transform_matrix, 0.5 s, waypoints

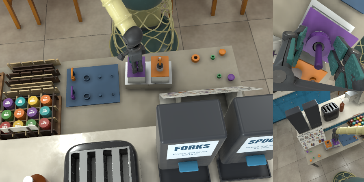R 708 -51 955, 1 0 -100, -98 -20 -1, 52. Camera 1534 -13 2289, -46 -3 -89, 5 100 -5
matrix: 0.203 -0.979 0.010 0.708 -0.979 -0.203 0.003 -0.051 -0.001 -0.010 -1.000 0.955; gripper: 0.052

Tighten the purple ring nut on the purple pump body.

matrix: 0.950 -0.313 0.008 0.708 -0.313 -0.950 0.003 -0.051 0.006 -0.005 -1.000 0.955
